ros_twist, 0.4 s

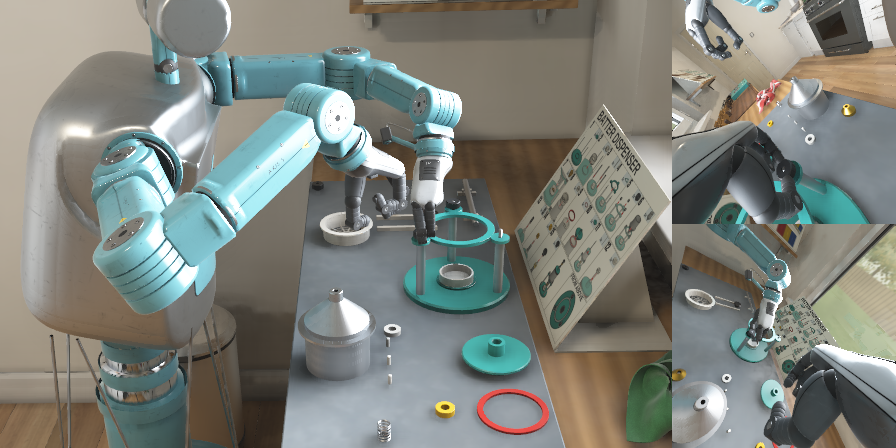R 450 -291 273, 0 0 -100, 77 64 0, 13, tips 17 27 106, 17 67 108, 6 43 74. L 531 -58 128, 0 0 -100, 9 100 0, 10, tips 17 -29 106, 18 -63 108, 6 -43 71. Base. Camera 437 -1473 865, -3 89 -45, 100 2 -3

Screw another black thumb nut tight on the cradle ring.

right_twist: {linear: {x: 0.000, y: 0.000, z: 0.000}, angular: {x: 0.00, y: 0.00, z: 0.00}}
right_gripper: {position: 0.013}
right_thumb: {thumb_x: 0.000, thumb_y: 0.000, thumb_z: 0.000}
right_index: {index_x: 0.000, index_y: 0.000, index_z: 0.000}
right_middle: {middle_x: 0.000, middle_y: 0.000, middle_z: 0.000}
left_twist: {linear: {x: -0.001, y: 0.000, z: 0.002}, angular: {x: 0.00, y: 0.01, z: 0.10}}
left_gripper: {position: 0.011}
left_thumb: {thumb_x: -0.002, thumb_y: 0.040, thumb_z: 0.015}
left_index: {index_x: -0.007, index_y: -0.042, index_z: 0.020}
left_middle: {middle_x: 0.000, middle_y: 0.000, middle_z: 0.006}
cmd_vel: {linear: {x: 0.000, y: 0.000}, angular: {z: 0.000}}
